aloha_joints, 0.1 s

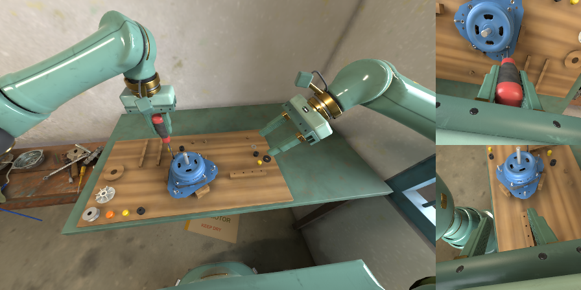R joints 73 67 -55 124 -87 81 -62, 401 -167 247, -1 71 -71, 100 1 -1, 58. L joints 96 29 -72 99 140 -135 -61, 489 118 238, 1 0 -100, 2 100 0, 29. Torso joints 293. Base. Camera 162 -9 525, 65 -7 -75, -11 -99 0
[1.677, 0.498, -1.263, 1.724, 2.441, -2.360, -1.068, 0.26, 1.277, 1.176, -0.962, 2.160, -1.527, 1.410, -1.089, 0.53, 0.293, 0.000, 0.000, 0.000]

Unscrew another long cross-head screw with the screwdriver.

[1.639, 0.485, -1.213, 1.719, 2.462, -2.432, -1.543, 0.00, 1.276, 1.177, -0.962, 2.160, -1.527, 1.410, -1.089, 0.53, 0.293, 0.000, 0.000, 0.000]
